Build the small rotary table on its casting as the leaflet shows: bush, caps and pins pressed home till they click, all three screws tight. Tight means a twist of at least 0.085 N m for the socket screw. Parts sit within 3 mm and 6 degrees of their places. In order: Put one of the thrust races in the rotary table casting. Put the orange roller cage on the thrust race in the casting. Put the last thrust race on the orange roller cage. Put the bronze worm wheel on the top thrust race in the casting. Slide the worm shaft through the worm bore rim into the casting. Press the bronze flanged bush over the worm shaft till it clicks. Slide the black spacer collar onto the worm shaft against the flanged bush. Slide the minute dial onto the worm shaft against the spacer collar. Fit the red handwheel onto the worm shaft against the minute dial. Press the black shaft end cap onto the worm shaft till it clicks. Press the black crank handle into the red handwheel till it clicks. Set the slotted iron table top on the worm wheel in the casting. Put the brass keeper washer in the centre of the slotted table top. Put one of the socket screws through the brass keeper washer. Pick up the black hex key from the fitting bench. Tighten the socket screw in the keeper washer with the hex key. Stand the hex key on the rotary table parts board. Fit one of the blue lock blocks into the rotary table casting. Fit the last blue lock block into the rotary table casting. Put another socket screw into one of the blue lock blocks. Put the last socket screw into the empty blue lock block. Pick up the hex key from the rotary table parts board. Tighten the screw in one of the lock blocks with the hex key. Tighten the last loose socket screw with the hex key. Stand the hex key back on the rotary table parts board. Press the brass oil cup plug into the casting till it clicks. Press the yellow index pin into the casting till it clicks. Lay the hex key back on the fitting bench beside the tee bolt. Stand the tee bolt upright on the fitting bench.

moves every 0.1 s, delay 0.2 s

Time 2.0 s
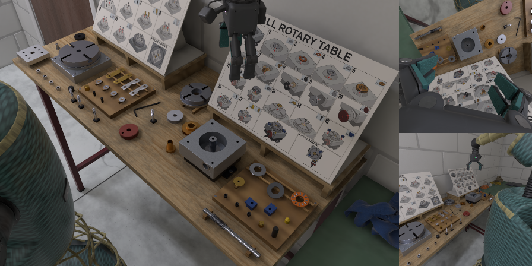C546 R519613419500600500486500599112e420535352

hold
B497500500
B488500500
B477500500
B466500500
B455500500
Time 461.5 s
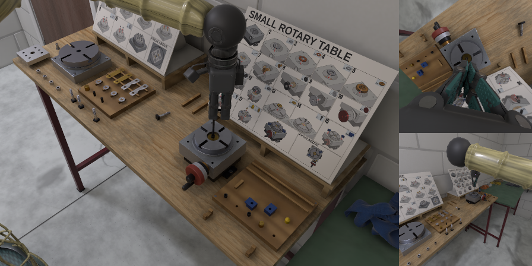C546 R511648417499600500500500600004e400579460

R500498500500498500500
hold
R499499500500499500500
hold
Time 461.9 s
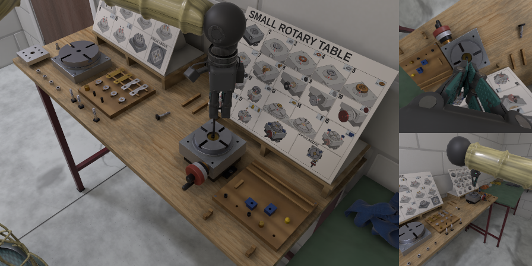C546 R512648417500600500497500600004e400579460

hold
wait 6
R499500500500497500500
R499500501500492500500
R500499502500484500500
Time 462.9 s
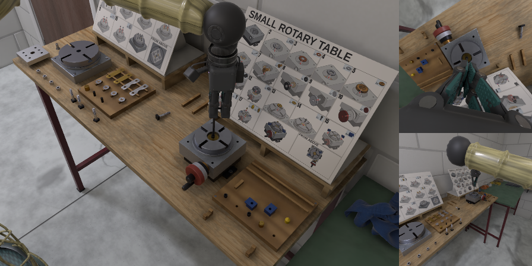C546 R512647417500600500496500600004e400579460

R500499503500477500500
R499499503500471500500
R498499503500467500500
R497499504500466500500
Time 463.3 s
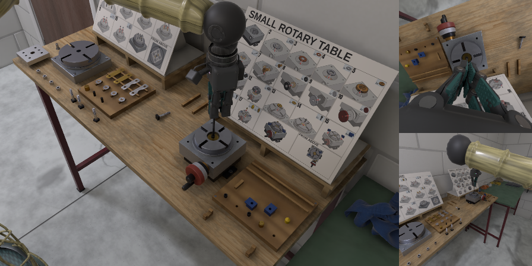C546 R511647418500600500474500597004e400577460

R497500503500466500500
R497500502500466500500
R496499502500465500500
R496499502500465500500e495494500
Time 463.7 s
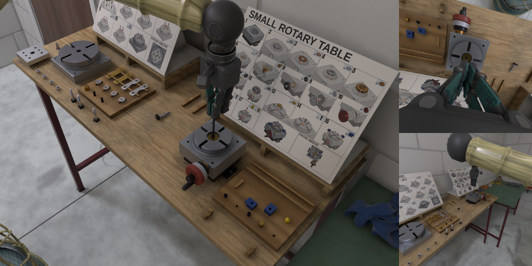C546 R511647419499600500430500572004e398574459

R496500502500465500500
R496500501500466500500
R496499501500466500500
R495499500500465500500
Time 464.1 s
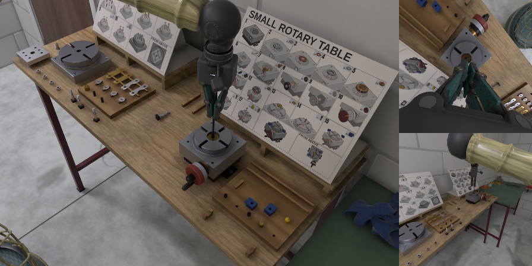C546 R509648420499600500403499526004e397570459

R495499499500465500500
R497499499500466500500
R497500499500465500500
R497500498500465500500
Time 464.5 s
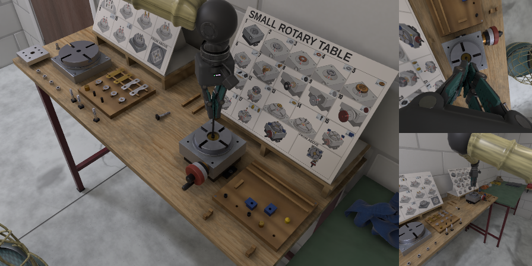C546 R507647420500600500403500474004e396566458

R496499497501465500500
R496499497501465500500
R497499497500465500500
R498499496500466500500
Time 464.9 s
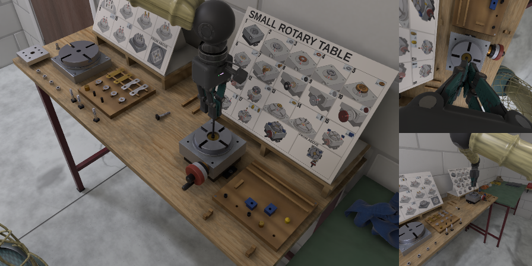C546 R506648419500600500430500429004e395560456

R499500496500466500500
R499500496500465500500
R499500496500465500500
R500499497500465500500
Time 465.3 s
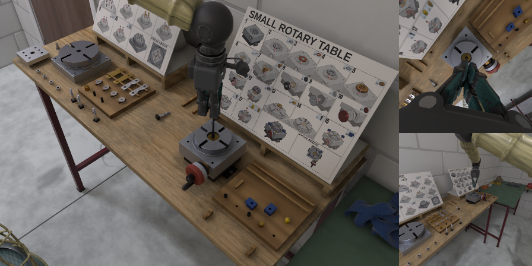C546 R505648418500600500475500403004e396554453

R501499497500465500500
R502499497500465500500
R501499497500466500500
R502499497500465500500e504488490
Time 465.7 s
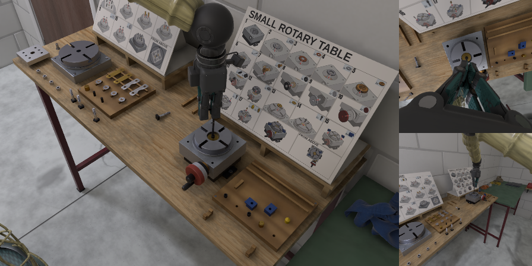C546 R505648416500600500528500404004e397549448

R502499497501465500500
R502499498500465500500
R502500498500466500500
R503499498500465500500
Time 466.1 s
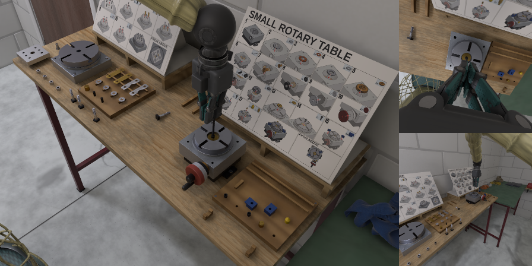C546 R506647415499600500573500431004e400543443

R503499498501465500500
R504499499501465500500
R503500500500466500500
R503499501500466500500
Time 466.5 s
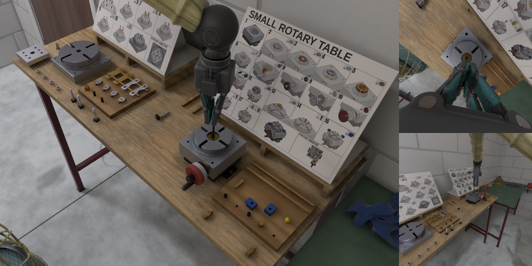C546 R508647414499600500598501478004e402536437

R503499501500466499500
R503499501500469499500
R502500501500474500500
R501499502500481500500
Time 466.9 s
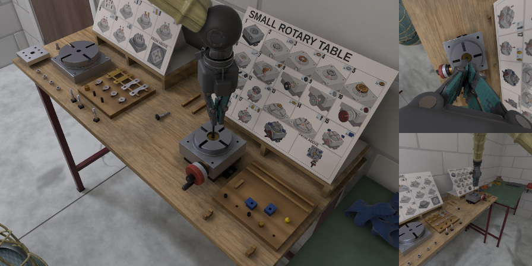C546 R509647414500600500596500529004e406531430

R501499502500489500500
R500499500500495500500
hold
R499500500
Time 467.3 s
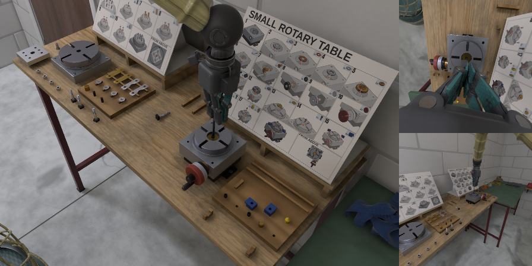C546 R510647415500600500583500556004e408528425

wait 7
R499500500
hold
R499501501
R499501501
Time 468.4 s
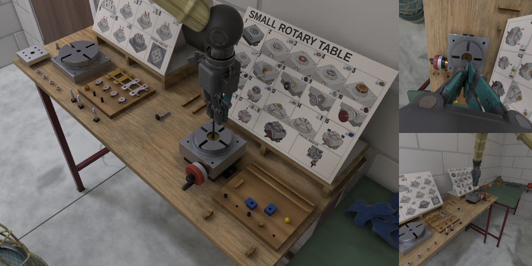C546 R510648414500600500582500557004e408528425

R499501500
R499501500
R500501500
R500501500
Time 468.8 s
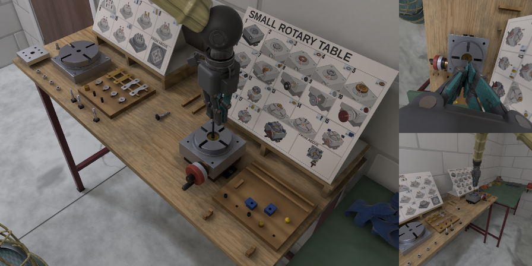C546 R510648415500600500582500557004e408528425

R500502500
R499502500
R499502500
hold
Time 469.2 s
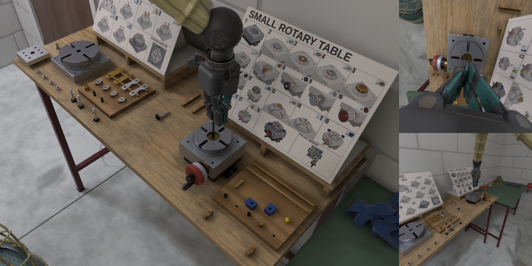C546 R510649415500600500582500557004e408528425

hold
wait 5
R500501500500503501500
R499501500500507501500
R498501499500512500500
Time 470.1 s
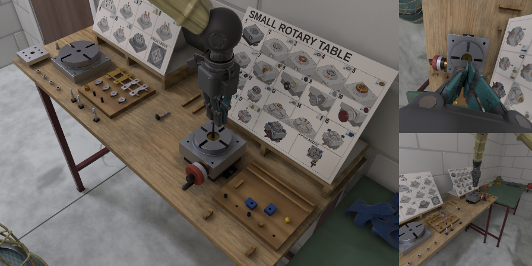C546 R510649415500600500582500557004e408528425

R498501500499516500500
R498501500499517500500
R498501499500517500500
R497501499500518500500
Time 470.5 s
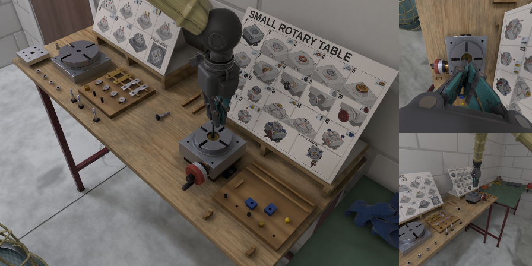C546 R510649414500600500590500543004e407530428

R497501499500518500500
R497500500499518500500
R498500500499518501500
R498500500499517501500
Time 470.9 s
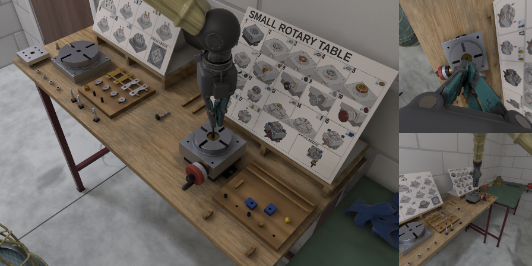C546 R509649414500600501598500518004e405532432

R497501500500517500500
R497501500500517500500
R497501500500517500500
R498501501499517501500
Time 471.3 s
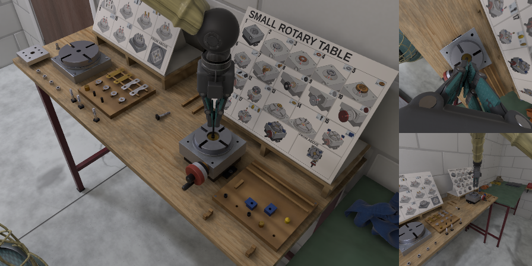C546 R508649414500600500600500491004e403536436

R498501501499517501500
R498501500500514501500
R498501500500509500500
R498501500499505500500
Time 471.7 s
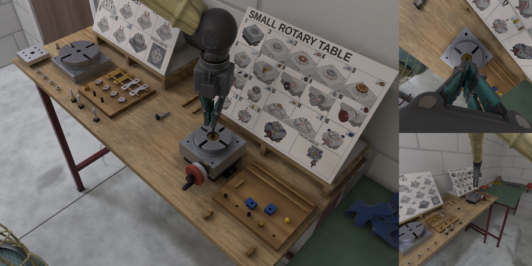C546 R507649414500600500594500466004e402539439

hold
hold
R500501499
R500501500500500501500
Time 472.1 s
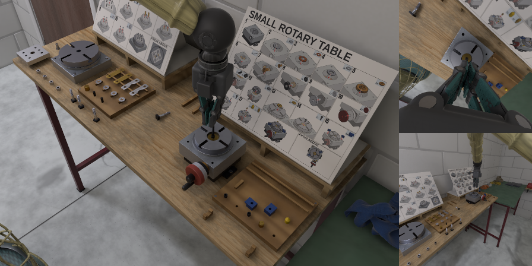C546 R507649414501600500590499457004e401540441

R500501499500503501500
R499501499500507501500
R499501501499511501500
R498501501499515500500
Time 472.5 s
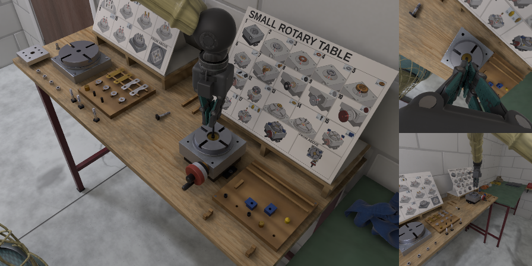C546 R507649414500600500590500456004e401540441

R498501501499517500500
R498501500500517500500
R498501501500517501500
R498501502499517501500
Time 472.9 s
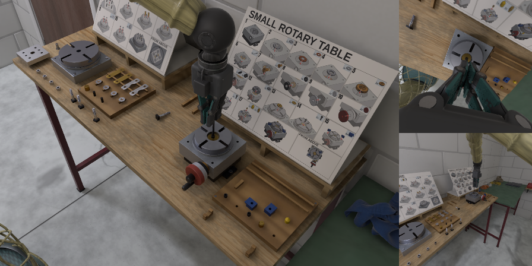C546 R506649415500600500578500438004e400543443

R498501502499517500500
R498501502499518500500
R499501501500518501500
R499501502500517501500
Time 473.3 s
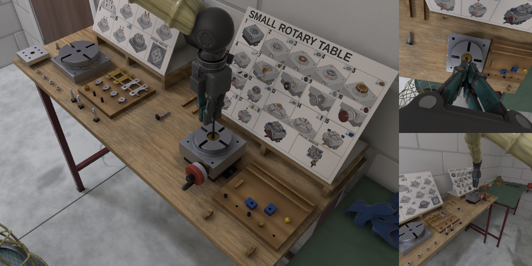C546 R506649415500600500559500420004e398546446

R498501502500517500500
R498501502500517500500
R499501502500517501500
R499501502500517501500
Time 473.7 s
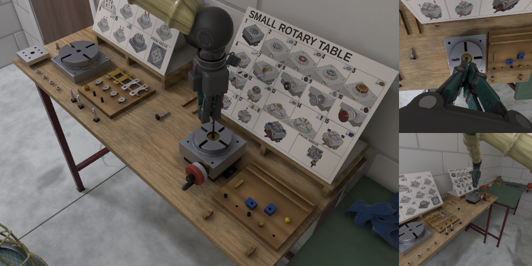C546 R505649416500600500536500407004e397549449

R499501501500514501500
R498501501500509500500
R499501500500505501500
hold
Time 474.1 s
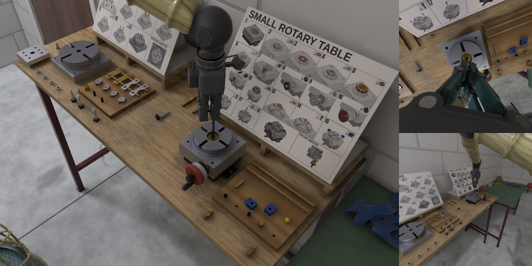C546 R505649417500600500513500401004e397552451

R499501500500500501500
R499501500
hold
R500501499500503501500
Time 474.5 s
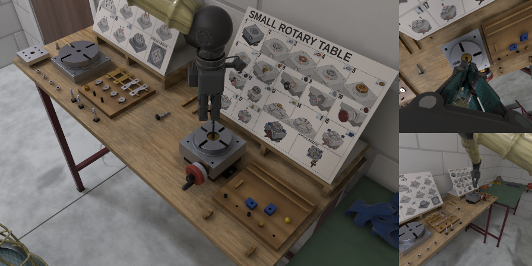C546 R505649417500600500508500400004e396552451

R500501501500507501500
R499501501500512500500
R499501501500515500500
R500501501500517501500
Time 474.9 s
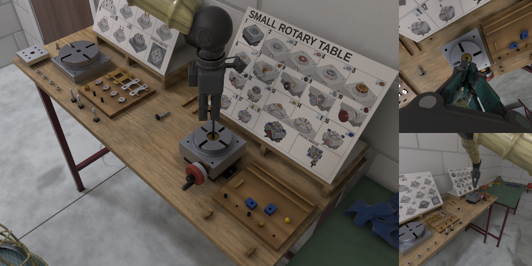C546 R505649417500600500503500400004e397553451

R500501502499518501500
R500501502499518500500
R500501502499517500500
R500501501500514500500
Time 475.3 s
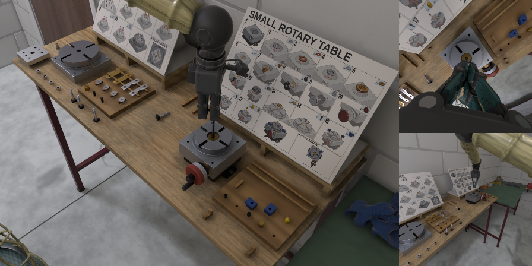C546 R505649418500600500478500402004e396556453

R500501501500509501500
R500501501500505501500
hold
R499501500500500500500
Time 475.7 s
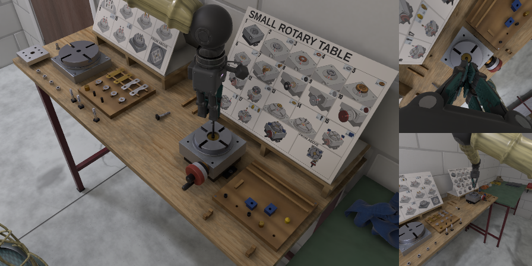C546 R505649418500600500459500409004e395558454

R499501500
hold
R500501501500503501500
R500501501500507501500
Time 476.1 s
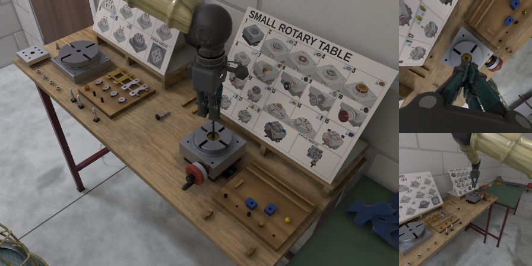C546 R505649418500600500458500409004e395558455

R500501501500512500500
R500501502500516500500
R500501502500517500500
R501501502500517501500
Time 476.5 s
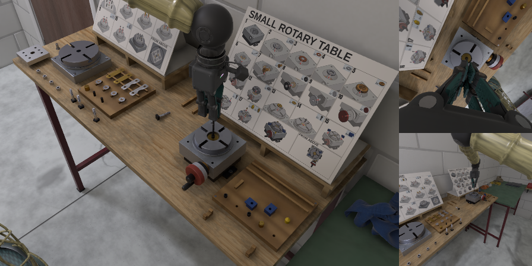C546 R505649419500600500448500414004e395559455

R501501502500517501500
R501501501500517500500
R500501500501514500500
R500501501500510500500
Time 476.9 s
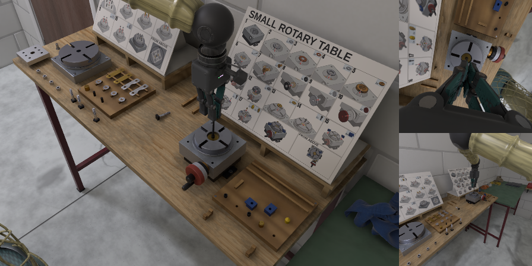C546 R506649419500600499428499431004e395562456

R500501500500505501500
hold
hold
R499501500500500500500
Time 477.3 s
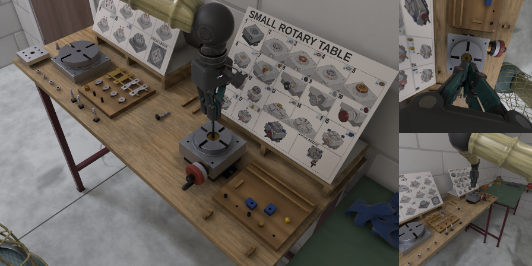C546 R506649420500600500418500442004e395564457

hold
R500501499
R500501499500503501500
R501501499500507501500
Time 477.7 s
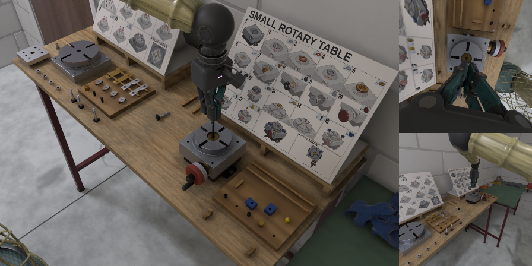C546 R506649420500600500418500443004e395563457

R501501500499512500500
R501501501499516500500
R501501501499518500500
R501501500500518500500
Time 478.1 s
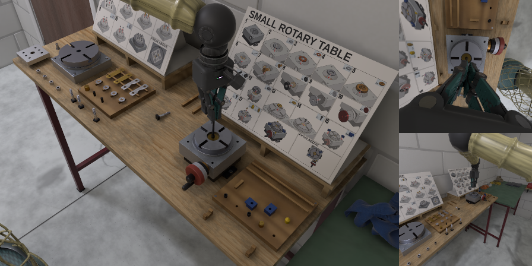C546 R507649420500600500413500452004e396564457

R501501500500517500500
R501501501499517500500
R501501501499514501500
R501501500500509501500
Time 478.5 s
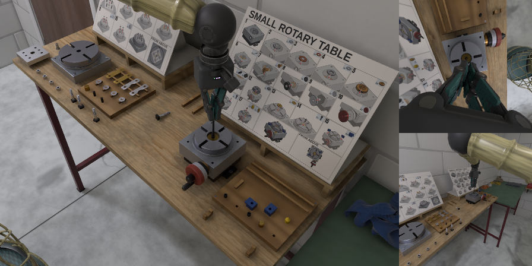C546 R507649420500600501403500476004e396567458

R500501500500505500500
R499501500500502500500
hold
hold
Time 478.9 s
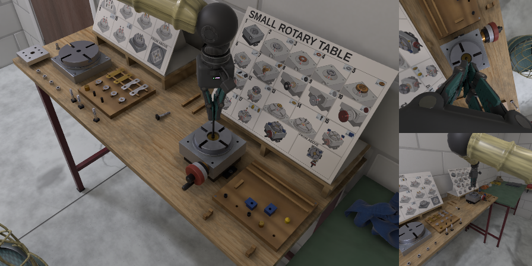C546 R508649420500600500400500491004e396568458

R500501500500503501500
R501501500500507501500
R500501500500512500500
R500501500500516500500
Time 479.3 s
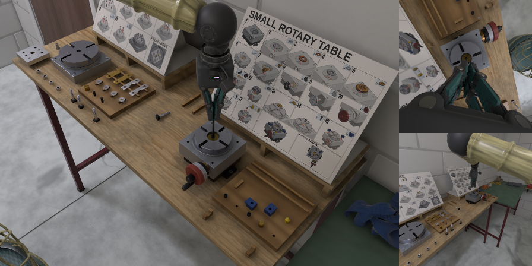C546 R508649420500600500400500493004e396568459

R501501500500517500500
R502501500500517501500
R502501500500518501500
R501501499500517500500
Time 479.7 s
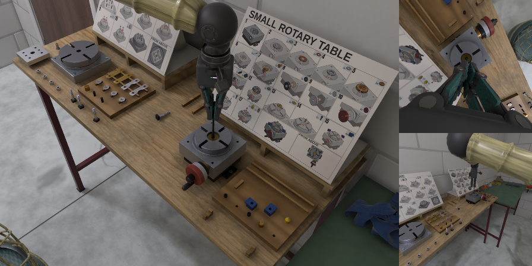C546 R508649420501600500401501515004e396570459

R500501499500514500500
R500501500500510500500
R500501500500505501500
hold
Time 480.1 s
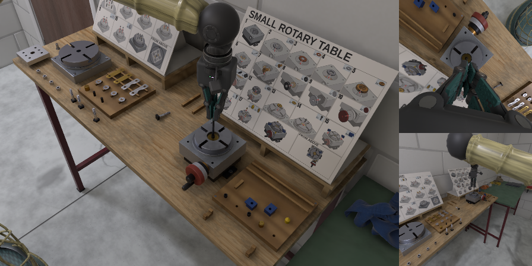C546 R509649420500600500408500538004e397572459

hold
hold
R499501500500503500500
R499501499500508500500
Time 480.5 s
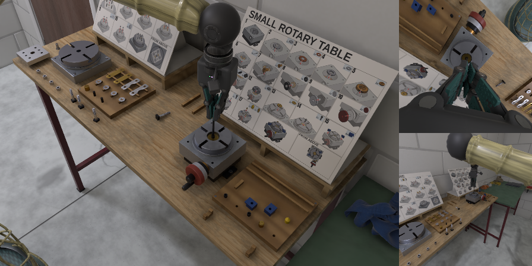C546 R509649420500600500409500542004e397572459

R500501499500512501500
R501501499500515501500
R501501499500517501500
R501501499500518501500
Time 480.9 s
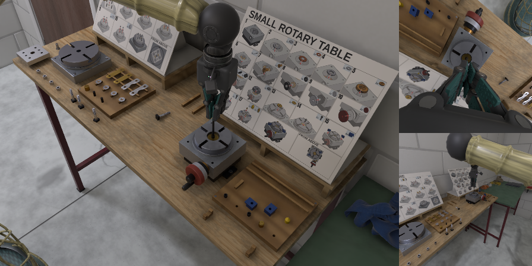C546 R510649420501600500414500552004e397573460

R500501499500518500500
R500501499500517500500
R501501499500514501500
R500501499500510501500
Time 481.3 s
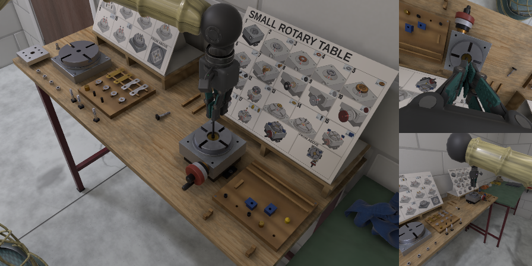C546 R510649419500600500431500572004e398575460

hold
hold
hold
hold
